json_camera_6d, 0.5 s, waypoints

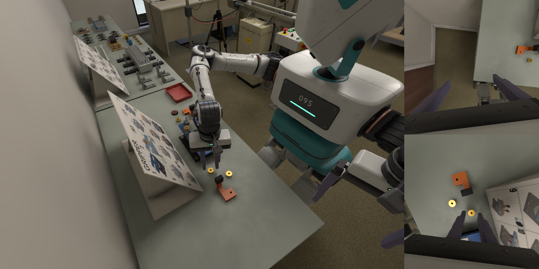R 31 116 717, 5 68 73, -99 10 -3, 36. L 324 180 418, 5 68 73, -70 -50 51, 128. Base. Camera 651, -5 -68 -73
{"right": {"position": [0.031, 0.116, 0.717], "rotation": [0.091, 0.727, -0.680, -0.995, 0.099, -0.027], "gripper": 0.036}, "left": {"position": [0.324, 0.180, 0.418], "rotation": [-0.710, 0.537, -0.455, -0.702, -0.496, 0.511], "gripper": 0.128}, "base": [0.000, 0.000, 0.000]}

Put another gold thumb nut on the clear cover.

{"right": {"position": [0.032, 0.121, 0.722], "rotation": [0.178, 0.714, -0.677, -0.983, 0.162, -0.087], "gripper": 0.036}, "left": {"position": [0.324, 0.180, 0.418], "rotation": [-0.710, 0.537, -0.455, -0.702, -0.496, 0.511], "gripper": 0.128}, "base": [0.000, 0.000, 0.000]}
